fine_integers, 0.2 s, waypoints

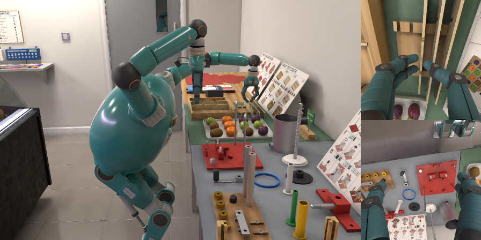R 288 -350 307, 0 0 -100, 0 100 0, 126, tips 0 -75 146, 12 74 147, -12 74 147. L 589 395 73, -7 -1 -100, 99 10 -8, 9, tips 0 13 145, 12 -12 147, -12 -13 146. Base. Camera 306 -1555 629, -7 94 -33, 100 6 -2
28766,-35038,30748,-5,31409,-2,12610,0,-7488,14559,1151,7362,14675,-1152,7362,14675,58937,39498,7306,-20693,-22962,883,872,0,1325,14529,1152,-1243,14668,-1151,-1270,14614,0,0,0

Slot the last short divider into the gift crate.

28803,-35055,30726,-7,31407,6,12610,0,-7487,14559,1152,7361,14675,-1152,7361,14675,58963,39579,5279,-20710,-22952,858,815,0,1351,14538,1152,-1229,14665,-1151,-1205,14608,3,-42,7
